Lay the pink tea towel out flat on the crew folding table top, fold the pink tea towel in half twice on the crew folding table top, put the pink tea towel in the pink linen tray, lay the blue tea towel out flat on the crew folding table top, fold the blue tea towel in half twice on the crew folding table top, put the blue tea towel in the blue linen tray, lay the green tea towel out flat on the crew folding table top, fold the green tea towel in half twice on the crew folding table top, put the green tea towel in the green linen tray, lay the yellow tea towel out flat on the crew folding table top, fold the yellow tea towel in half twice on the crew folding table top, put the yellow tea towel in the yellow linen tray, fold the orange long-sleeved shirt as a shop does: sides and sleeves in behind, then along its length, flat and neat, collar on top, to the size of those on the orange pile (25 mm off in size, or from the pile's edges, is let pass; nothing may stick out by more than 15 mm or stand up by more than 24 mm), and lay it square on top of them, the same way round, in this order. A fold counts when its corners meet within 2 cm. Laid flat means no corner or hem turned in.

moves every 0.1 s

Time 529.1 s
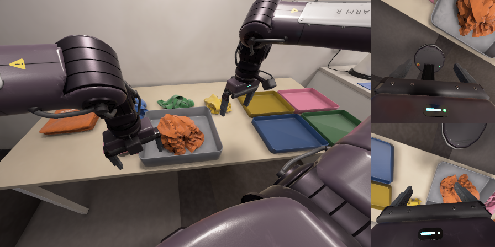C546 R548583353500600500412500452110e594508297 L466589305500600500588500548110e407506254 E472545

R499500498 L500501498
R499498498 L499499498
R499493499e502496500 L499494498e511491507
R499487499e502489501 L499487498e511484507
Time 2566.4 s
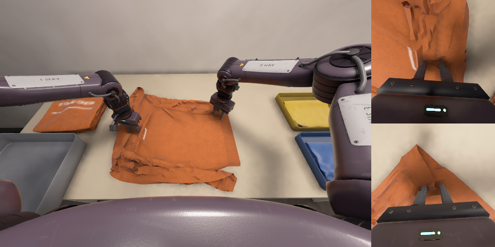C555 R543644366500600501571501430034e577539309 L433643343500600500402500520034e390538293 E500555

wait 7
R500500499500500500495 L499501499500500500495
hold
hold
R499501499500500499505
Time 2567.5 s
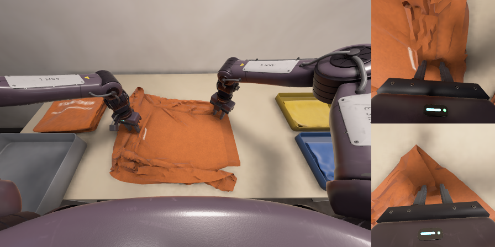C555 R543644366500600501571501430034e577540309 L433643343500600500402500520034e390538293 E500555

hold
hold
R499500499500500500495 L499501499501500499495
R498500500 L498501499
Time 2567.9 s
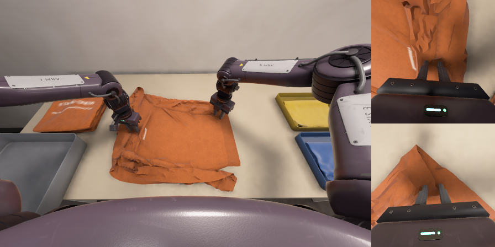C555 R543644366500600501571500430029e577540309 L433643343500600500402500520024e390538292 E500555

R498500500500500500490 L497500500500500500495
R498500500 L497501500
R499500500500501500486 L497501500500500500496
R498500500
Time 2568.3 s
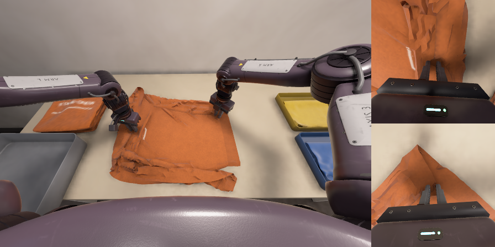C555 R543644366500600500571500430015e576540310 L432643343500600500402500520015e389538292 E500555

R498500500500500500495 L497501500500500500495
R497500500 L497501499
R497501500500500500497 L497501499500500500497
R497501500
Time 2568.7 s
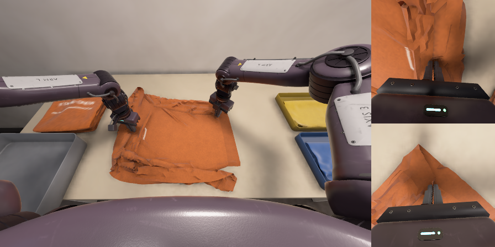C555 R542644367500600500571500430003e576540310 L432643343500600500402500520003e389538292 E500555

R498500500500500500495 L497500499500500500495
R499500501 L497501499
R499501501
R498501500 L498501499
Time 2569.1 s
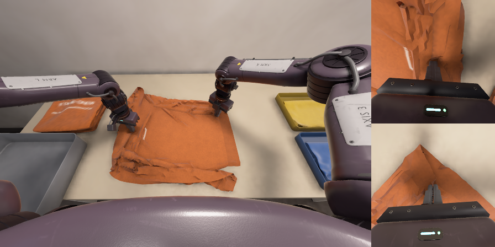C555 R542643367500600500571500429002e575540310 L431643343500600500402500520000e389538292 E500555

L497501500
hold
L499501499
hold
hold
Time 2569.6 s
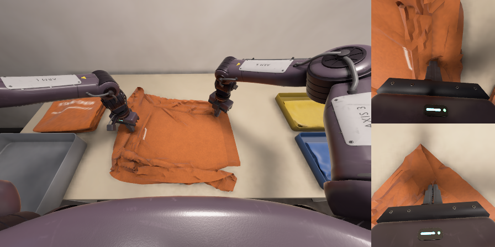C555 R542644368500600500571500430002e575540310 L431643343500600500402500520000e389538292 E500555

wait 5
R499497500501499500500
R501492500501498500500
R503485501502496500500
R504479502503495499500
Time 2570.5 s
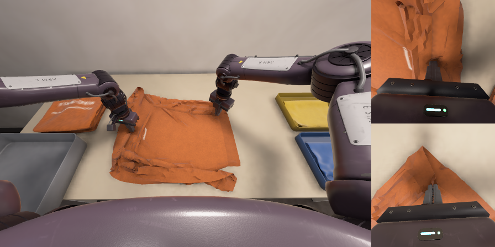C555 R542640368500600502573502432002e577538309 L431643343500600500402500520000e389538291 E500555

R505476505504493499500
R506477508505489499500
R508481513505487499500
R508484517505485498500e507497497
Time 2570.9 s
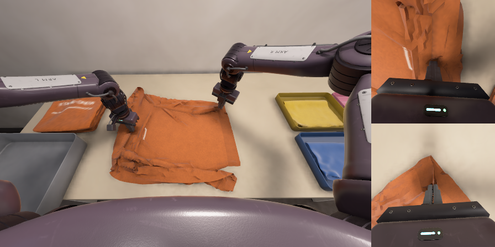C555 R545631371500600508581504442002e579532307 L431642343500600500402500520000e389538292 E500555

R508485519506484497500e507499497
R508486518506484497500
R508487518506484498500
R507489519507484498500e507502498
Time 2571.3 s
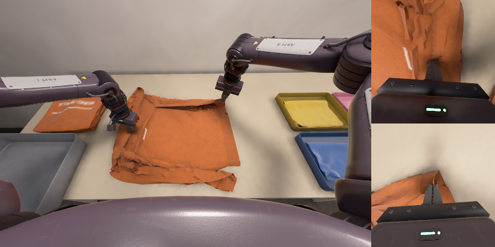C555 R549624381501598518594505466002e580530306 L431643343500600500402500520000e389538291 E500555

R507495522507485497500
R506502524507485496500
R504506526508485495500e498512504
R504508527508486495500e499516504
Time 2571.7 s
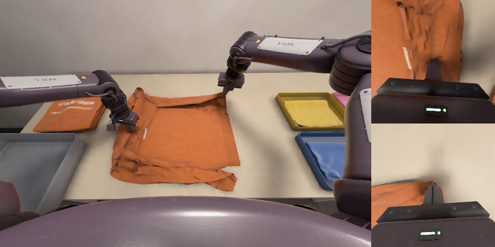C555 R552624391501596528599502489002e579533308 L431642343500600500402500520000e389538291 E500555

R505510527508486496500
R505512525508487496500
R504516522507490496500e496519504
R503518520506492497500e494524505
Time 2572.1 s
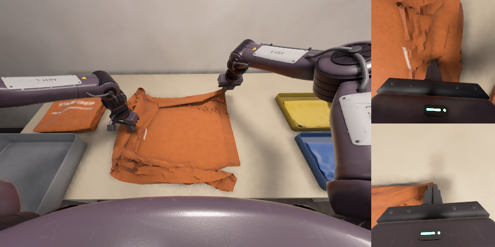C555 R554629402500593537600497507002e576540310 L431643343500600500402500520000e389538292 E500555

R502521518505494498500e493522504
R501520516505496498500
R499515510504497498500
R499508506502498499500
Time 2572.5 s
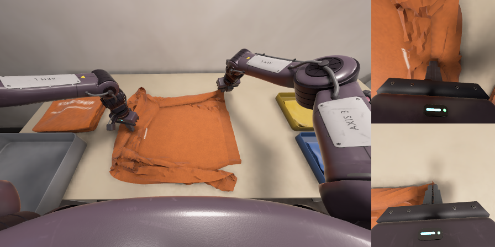C555 R555637410500590544599493515002e572546311 L431642343500600500402500520000e389538291 E500555

R499504502
R499502499
hold
hold
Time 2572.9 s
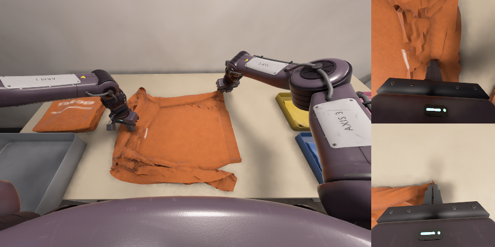C555 R555638411499590544598493516002e571548312 L431642343500600500402500520000e389538291 E500555

hold
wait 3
R500501499 L499498499
R500502499 L499494499
R499504499 L499488499
